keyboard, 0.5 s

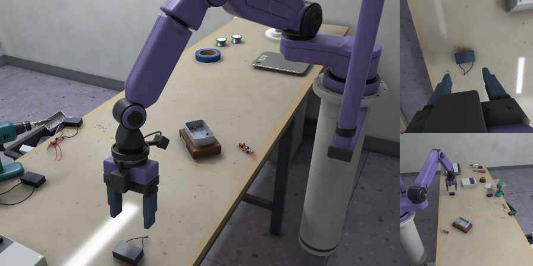R -146 548 565, -6 99 -15, -91 0 42, 68. Camera 634, -1 53 85, 100 2 0

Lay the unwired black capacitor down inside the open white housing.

> a8 f20 s24 e1
